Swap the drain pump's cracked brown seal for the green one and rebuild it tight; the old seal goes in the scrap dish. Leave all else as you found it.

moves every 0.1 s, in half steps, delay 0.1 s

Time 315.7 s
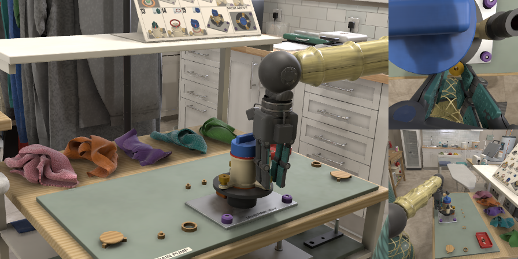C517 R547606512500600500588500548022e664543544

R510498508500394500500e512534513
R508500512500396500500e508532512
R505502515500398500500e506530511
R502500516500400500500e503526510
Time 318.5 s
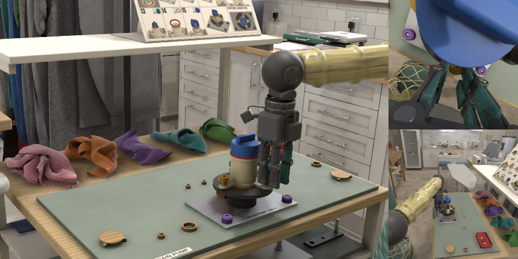C517 R548606513500600500574500567023e664544544

R490500492500554500500e492482493
R490500494500552500500e492480493
R490500494500552500500e492480493
R491500494500552500500e492482493
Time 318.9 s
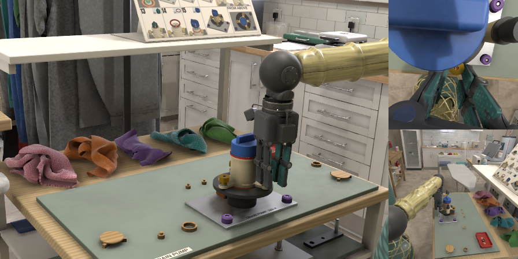C517 R547606512500600500595500533023e662540542

R493500497500540500500e493486495
hold
R497500497500504500500
hold
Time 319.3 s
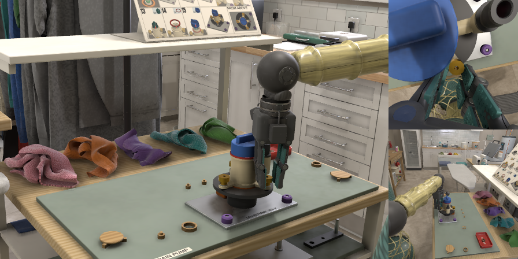C517 R546606512500600500599500510023e662538542

R499500497500500500515
R503500499500472500508
R508500501500430500500e509526510
R513500505500404500500e513538516
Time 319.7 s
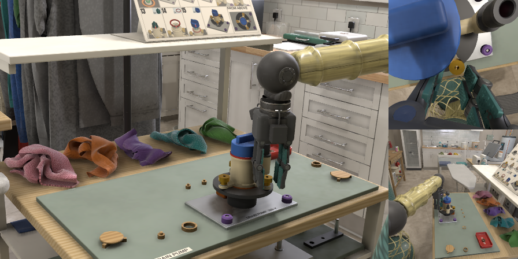C517 R546606511500600500597500525032e662540543

R514500508500396500500e513538516
R511500511500396500500e512534513
R508500512501398498500e508530512
R506500513500400500500e505530510
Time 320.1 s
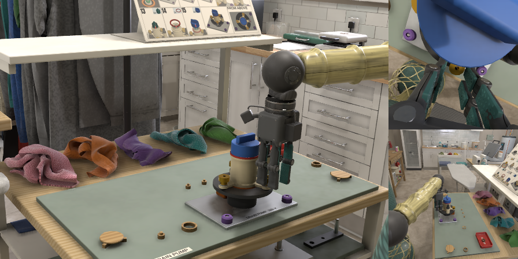C517 R549606513500600500552500585032e665548546

R503500514500400500500e505526510
R501500513500400500500e501522509
R497500512500412500500e497518507
R497500507501450498500e498512506
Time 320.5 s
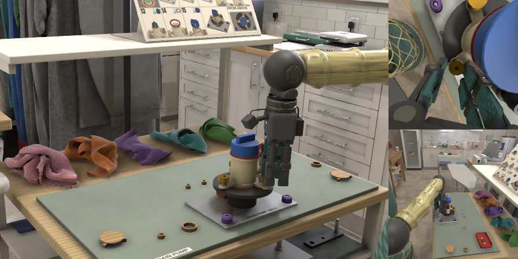C517 R550606517500600500481500598032e666553548

Re495504502
R499500497500498500500
hold
hold
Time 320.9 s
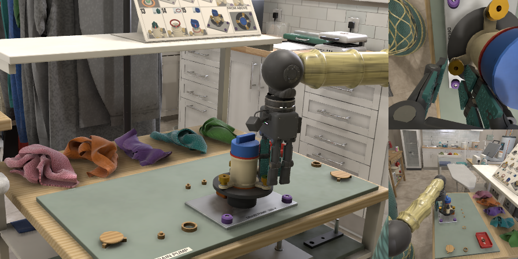C517 R549606517500600500467500594032e665554548

R500500500500500500483
hold
R501498498
hold
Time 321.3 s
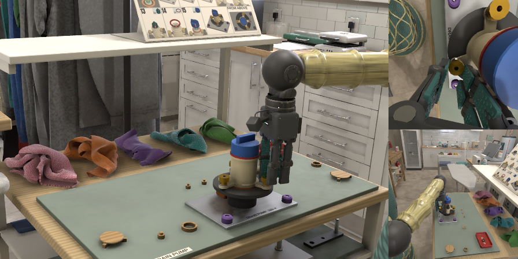C517 R549606517500600500467500594023e666554548

R501498498502508501500
R500498494502528501500
R501498492500544500500
R500496489500552500500
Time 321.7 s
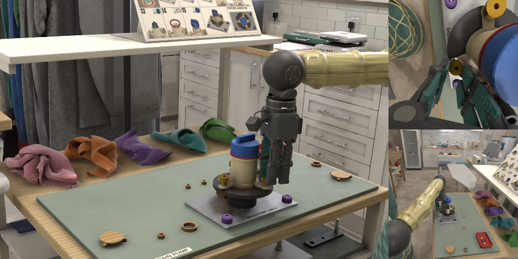C517 R550606517500600500480500598023e666552547

R500496489500554500500
R497496490500552500500e497488497
R497496490500552500500e497490497
R495496490500554500500e496484494
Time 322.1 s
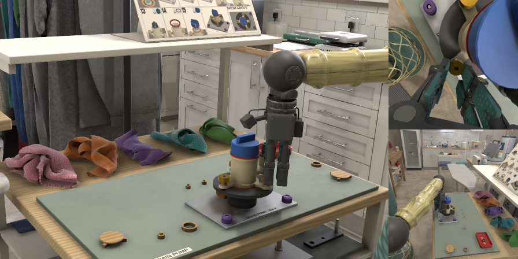C517 R550606515500600500519500598023e665549546

R495496490500550500500e496486494
R497496492500536500500
R500500500500490500500
hold
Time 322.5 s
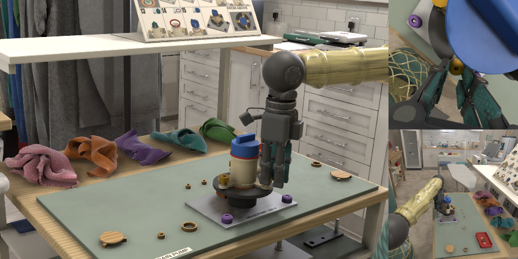C517 R549606514500600500546500589023e665548545

hold
hold
hold
R497498497500510500500
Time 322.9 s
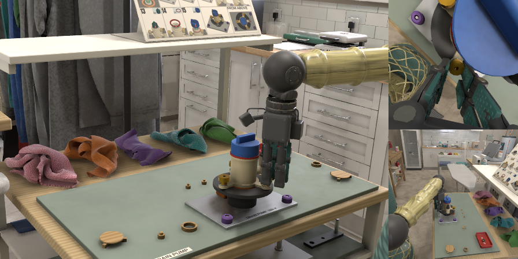C517 R549606514500600500538500593022e665548546

R497498497500520500500
R496498494500526500500
R496498494500524500500
R498498495500516500500
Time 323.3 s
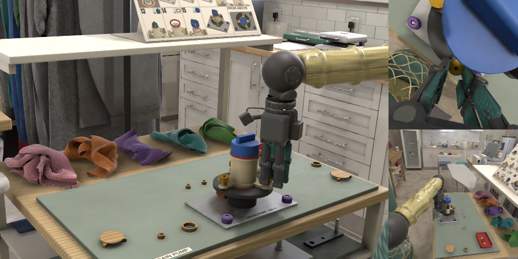C517 R549606514500600500551499586023e665546545

hold
hold
R499498497500500500500
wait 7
R499500497500500500515
R499500497500500500509
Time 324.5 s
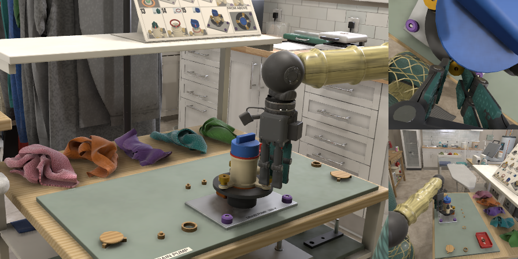C517 R549606514500600500553499585023e665546545

hold
R500498500
hold
R500486500
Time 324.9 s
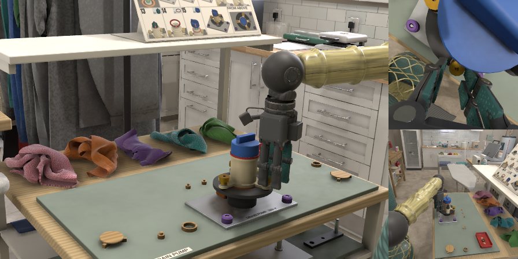C517 R549606514500600500553499585032e665546545

R499464497499502502500
R499436497
R500414500500500500505e501474486
R497402501e497470486
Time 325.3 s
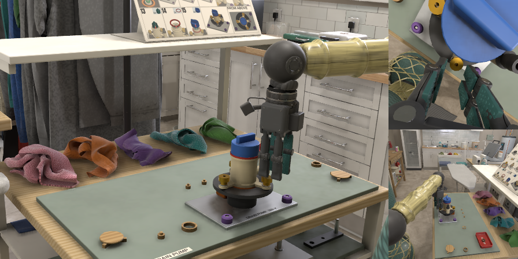C517 R549596513499600500553500584032e666542542

R498398499501500498540e494466483
R499400497501500498540e495462481
R499402497500500500540e495464481
R498418499500500500538e493470484
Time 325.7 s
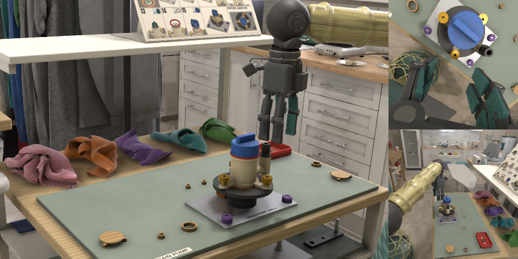C517 R549575513500600500553500585087e665534538

R501444498
R501468498
hold
R500498500
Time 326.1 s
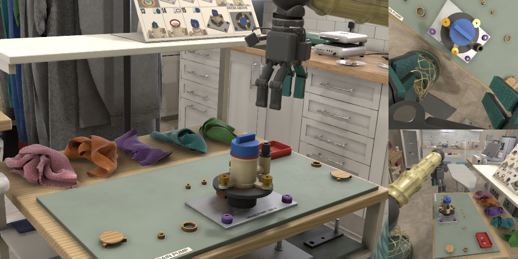C517 R549564513500600500553500585112e664531537

hold
hold
hold
hold
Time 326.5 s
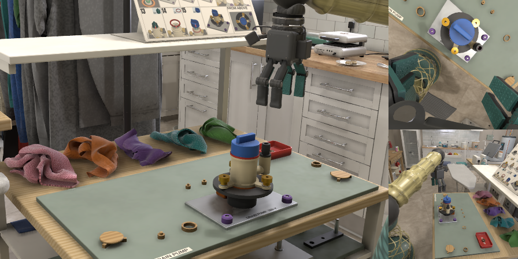C517 R549564513500600500553500585112e664531537

hold
hold
hold
hold
